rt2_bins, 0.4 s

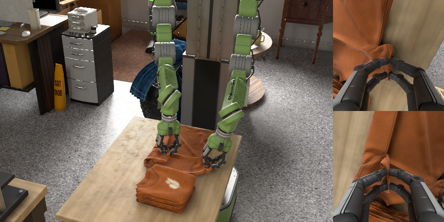R 535 -7 47, 0 0 -100, -45 89 0, 0, tips 19 -8 144, 18 6 143, -18 7 144, -18 -8 143. L 529 175 24, 0 -24 -97, -26 94 -24, 0, tips 19 9 144, 18 -5 143, -18 -8 144, -18 7 144. Base. Camera 1818 423 1024, -82 -28 -50, -33 94 1

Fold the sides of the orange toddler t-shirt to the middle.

0 129 131 116 129 128 132 255 128 128 128 128 127 127 128 128 128 128 128 128 128 128 129 126 128 128 255 128 128 128 128 128 128 128 128 128 128 128 128 128 128 128
